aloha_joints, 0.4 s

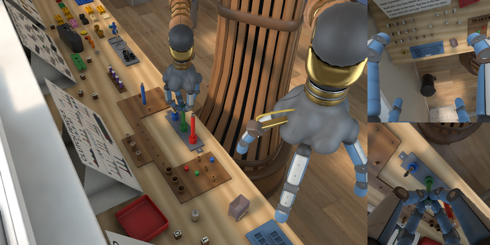R joints -68 -8 41 98 5 -92 -26, 468 -85 134, 0 0 -100, 58 81 0, 10, tips 0 -15 178, 14 0 179, 0 14 178, -15 0 179. L joints 7 52 3 61 -2 -113 80, 849 359 480, 0 0 -100, 0 -100 0, 195, tips 0 110 179, 110 0 179, 0 -110 179, -110 0 179. Torso joints 632. Camera 1302 361 1020, -61 -33 -72, -45 89 -2
[0.130, 0.899, 0.045, 1.073, -0.039, -1.969, 1.398, 1.00, 0.000, 0.110, 0.179, 0.110, 0.000, 0.179, 0.000, -0.110, 0.179, -0.110, 0.000, 0.179, -1.195, -0.131, 0.715, 1.714, 0.083, -1.606, -0.462, 0.05, 0.000, -0.015, 0.178, 0.014, 0.000, 0.179, 0.000, 0.014, 0.178, -0.015, 0.000, 0.179, 0.632]

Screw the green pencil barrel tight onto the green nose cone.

[0.130, 0.899, 0.045, 1.074, -0.039, -1.970, 1.398, 1.00, 0.000, 0.110, 0.179, 0.110, 0.000, 0.179, 0.000, -0.110, 0.179, -0.110, 0.000, 0.179, -1.089, -0.118, 0.625, 1.712, 0.064, -1.612, 0.292, 0.00, 0.000, -0.006, 0.173, -0.001, 0.000, 0.170, 0.000, 0.000, 0.170, 0.000, 0.000, 0.170, 0.632]
